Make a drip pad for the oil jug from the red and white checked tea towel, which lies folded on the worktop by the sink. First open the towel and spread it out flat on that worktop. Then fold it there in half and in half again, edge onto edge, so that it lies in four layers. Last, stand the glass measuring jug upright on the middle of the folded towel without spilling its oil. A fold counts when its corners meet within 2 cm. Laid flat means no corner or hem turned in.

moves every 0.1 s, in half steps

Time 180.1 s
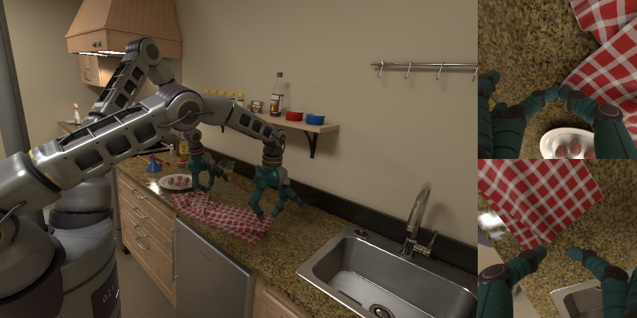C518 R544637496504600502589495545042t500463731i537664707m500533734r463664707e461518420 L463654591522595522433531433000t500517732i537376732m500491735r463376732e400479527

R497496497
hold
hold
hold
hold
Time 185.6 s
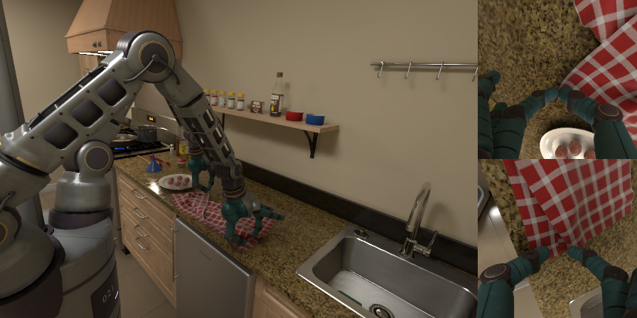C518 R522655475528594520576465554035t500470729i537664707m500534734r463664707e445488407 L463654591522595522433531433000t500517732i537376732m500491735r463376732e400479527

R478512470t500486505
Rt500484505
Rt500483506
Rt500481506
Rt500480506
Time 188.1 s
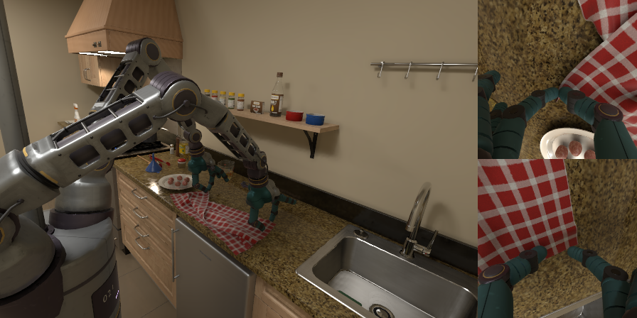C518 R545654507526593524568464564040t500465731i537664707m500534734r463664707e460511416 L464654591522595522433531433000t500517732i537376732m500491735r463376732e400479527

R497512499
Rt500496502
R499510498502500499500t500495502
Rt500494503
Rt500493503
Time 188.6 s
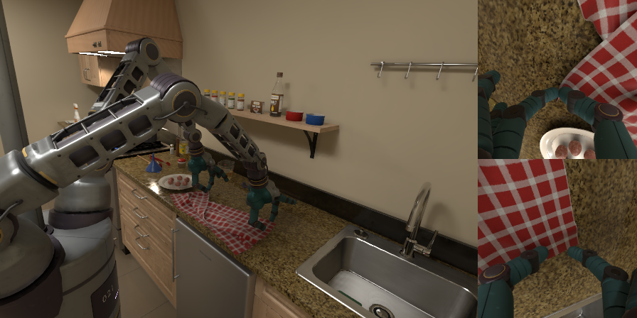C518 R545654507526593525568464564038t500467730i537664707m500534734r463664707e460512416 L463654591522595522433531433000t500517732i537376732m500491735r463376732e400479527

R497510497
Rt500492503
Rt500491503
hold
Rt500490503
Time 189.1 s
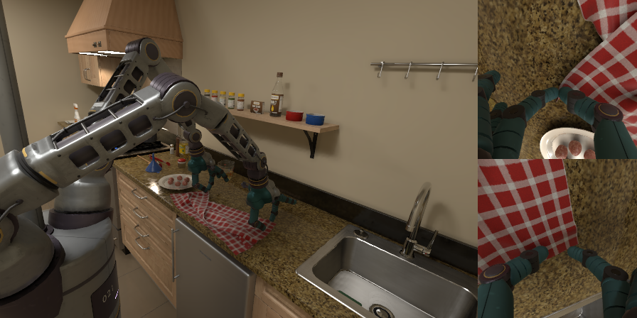C518 R545654507526593525568464564039t500467731i537664707m500534734r463664707e460512416 L463654591522595522433531433000t500517732i537376732m500491735r463376732e400479527

Rt500490504
R507506506503500497500t500489504
R517500517t500489504
R526498525505500496500t500490503
R529496528506500493500
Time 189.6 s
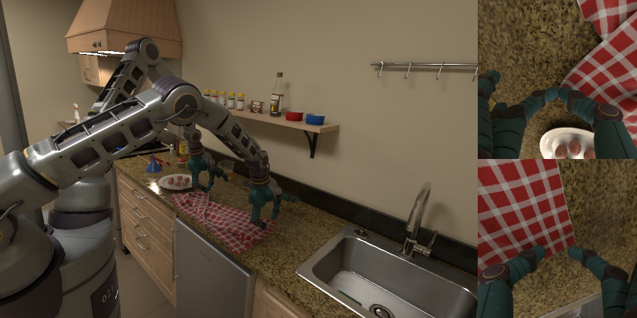C518 R548653510527593525568463564045t500460733i537664707m500534734r463664707e461514417 L463654591522595522433531433000t500517732i537376732m500491735r463376732e400479527

R531494525508500493500
R529490526508500493500t500497501
R531488525508502493500t500499500
R529486526506500493500t500502499
R527486526506500493500t500505498
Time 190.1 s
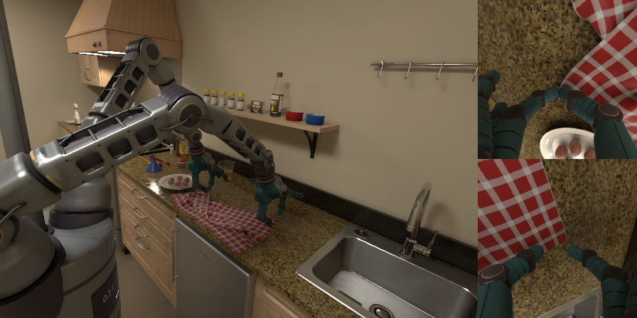C518 R556651517530591529567459562048t500457734i537664707m500533734r463664707e463520419 L464654591522595522433531433000t500517732i537376732m500491735r463376732e400479527

R529488528506500493500t500506498
R531494531506500493500
R533496531506500493500
R533496533506500493500
R533496531506500493500t500501500
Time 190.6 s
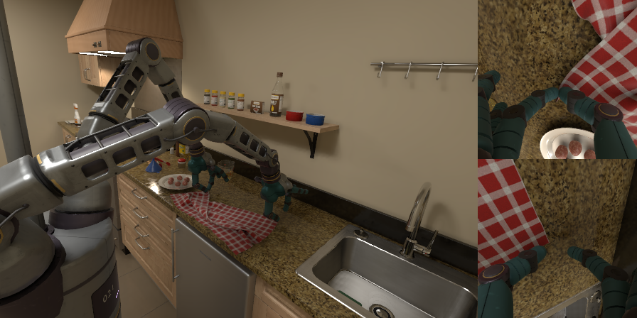C518 R565650525533589532565454561043t500462732i537664707m500534734r463664707e465529423 L464654591522595522433531433000t500517732i537376732m500491735r463376732e400479527

R530498529506500493500
R529496526505502492500
R523496521506502493500
R519496517506500493500
R512496508
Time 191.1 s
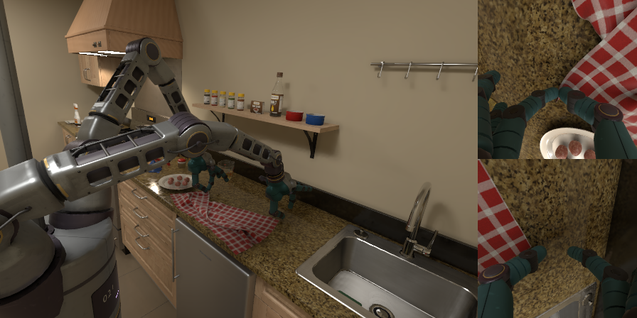C518 R572650532536587534564450559042t500463732i537664707m500534734r463664707e466538426 L463654591522595522433531433000t500517732i537376732m500491735r463376732e400479527

hold
hold
hold
hold
hold
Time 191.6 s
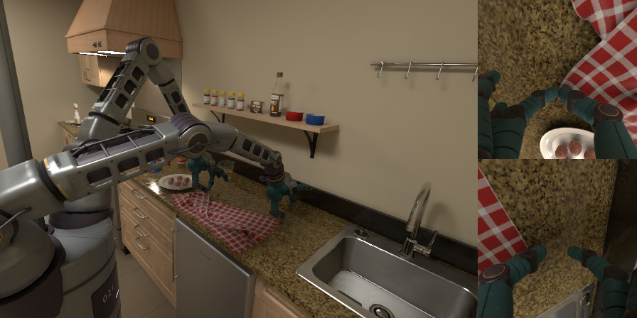C518 R573650533537586535563449559042t500463732i537664707m500534734r463664707e466538426 L463654591522595522433531433000t500517732i537376732m500491735r463376732e400479527

hold
hold
hold
R477476479
R457462458498500501500
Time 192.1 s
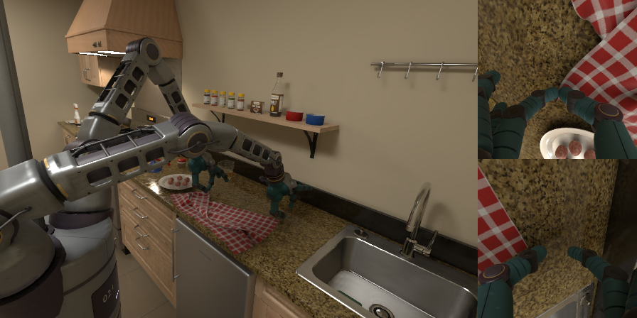C518 R572650532537586535563449559042t500463732i537664707m500534734r463664707e466536426 L464654591522595522433531433000t500517732i537376732m500491735r463376732e400479527

R441460443497500503500
R433480439494500507500
R434496437492500507500
R436502441493500509500
R439508444491500510500
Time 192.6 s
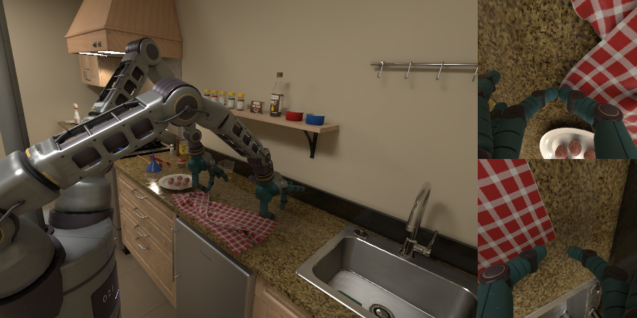C518 R557646518536587533564451559042t500463732i537664707m500534734r463664707e460513418 L463654591522595522433531433000t500517732i537376732m500491735r463376732e400479527

R445516448
R458528462
R474534475495500504500
R487526488
hold
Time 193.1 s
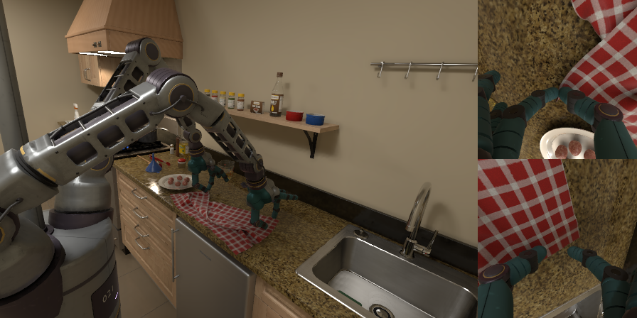C518 R548653509533589531565455561042t500464732i537664707m500533734r463664707e458509416 L464654591522595522433531433000t500517732i537376732m500491735r463376732e400479527

hold
hold
hold
hold
hold
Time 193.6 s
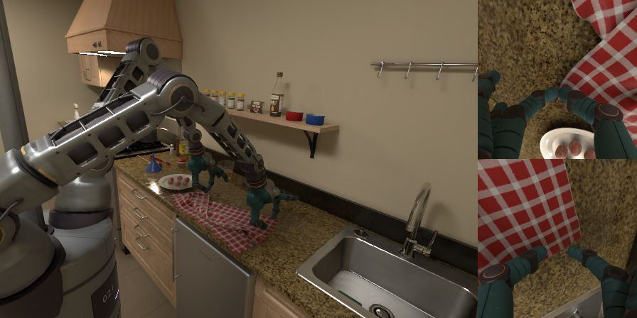C518 R548653509533590530566456561041t500464732i537664707m500534734r463664707e458509416 L464654591522595522433531433000t500517732i537376732m500491735r463376732e400479527

R512498510
R526498525
R535500532
R533498533t500499500
R533498533
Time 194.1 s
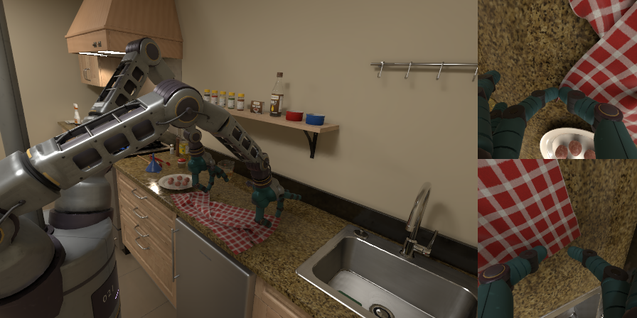C518 R554653515532590529566457562041t500464732i537664707m500534734r463664707e461517419 L464654591522595522433531433000t500517732i537376732m500491735r463376732e400479527

R535498532
R535498532
R535498532
R533498533
R533498533
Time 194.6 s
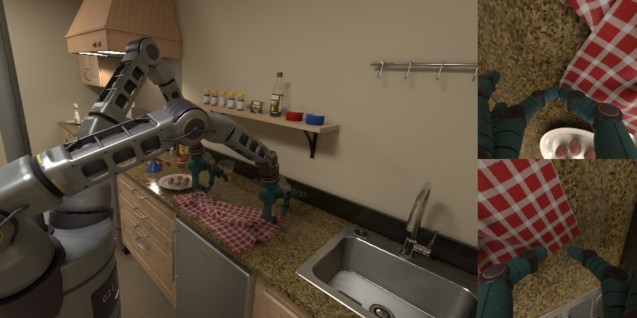C518 R563653523531591529566458562041t500464732i537664707m500534734r463664707e465530423 L463654591522595522433531433000t500517732i537376732m500491735r463376732e400479527

R531498531
R529500528
R525498523
R519498517
R512498508
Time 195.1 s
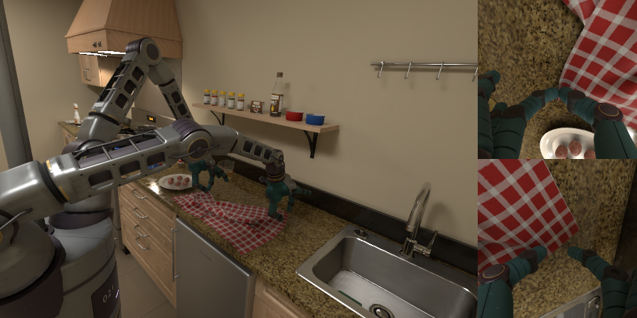C518 R570653530531590529566457562042t500464732i537664707m500534734r463664707e467543428 L464654591522595522433531433000t500517732i537376732m500491735r463376732e400479527

hold
hold
hold
Rt500498501
hold
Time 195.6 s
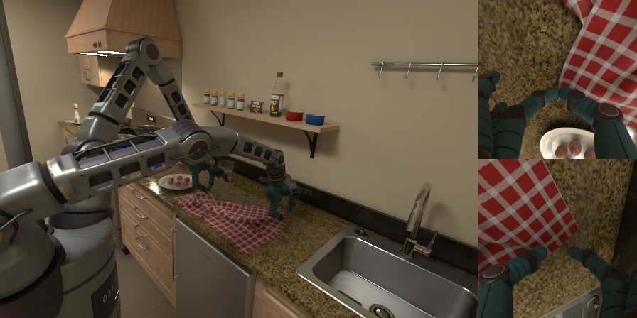C518 R571653530532590530566456561041t500464732i537664707m500534734r463664707e467544428 L463654591522595522433531433000t500517732i537376732m500491735r463376732e400479527

hold
R497500499
hold
hold
hold
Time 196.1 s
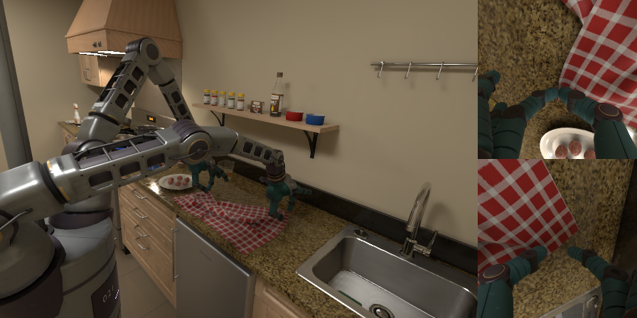C518 R571653530532590529566456561041t500464732i537664707m500534734r463664707e467544428 L463654591522595522433531433000t500517732i537376732m500491735r463376732e400479527

R489470487t500494501m500504500
R480444473499498503500t500493501
R470438453493496509500
R461464435483492517500t500499500
R458488426477490523500
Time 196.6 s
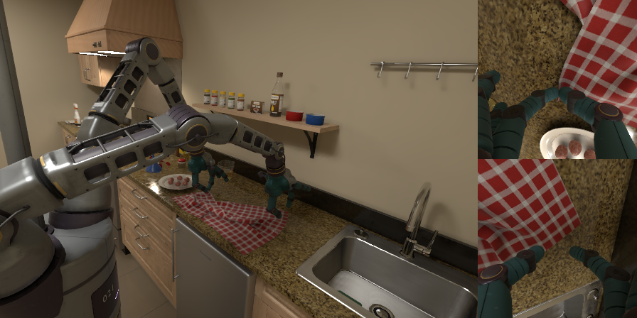C518 R566644523528592526566462565051t500458733i537664707m500537734r463664707e466532423 L463654591522595522433531433000t500517732i537376732m500491735r463376732e400479527

R460496425475490524500
R457498424475490524500t500501499
R458500426475492524500
R461508435478494521500
R469520450483496517500
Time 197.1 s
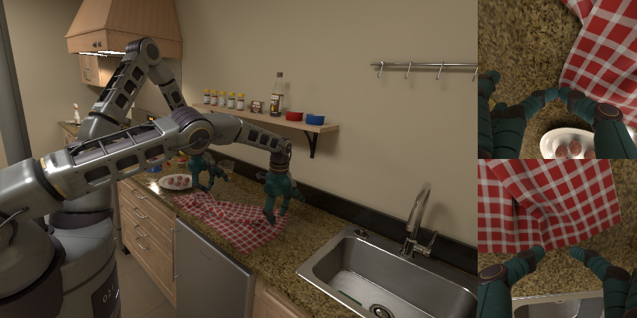C518 R556645505509599510565487575050t500459732i537664707m500537734r463664707e469534421 L463654591522595522433531433000t500517732i537376732m500491735r463376732e400479527

R479518472489498510500
R489506487
hold
hold
hold
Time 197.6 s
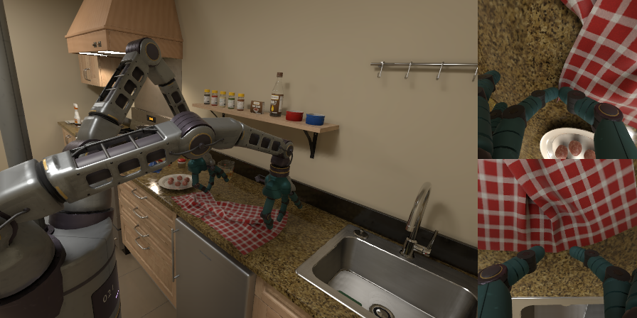C518 R553648501504600505565493576050t500459732i537664707m500537734r463664707e469537422 L463654591522595522433531433000t500517732i537376732m500491735r463376732e400479527

hold
hold
hold
R495516498500494500500
R493534498498488501500
